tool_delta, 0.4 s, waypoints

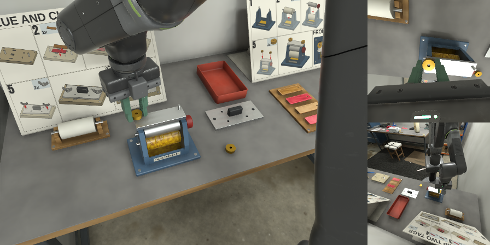R -99 402 410, 0 100 0, 84 0 54, 26. Base. Camera 535, 2 72 69, 100 -2 0

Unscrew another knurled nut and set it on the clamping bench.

R500500498501500500515 B500500500
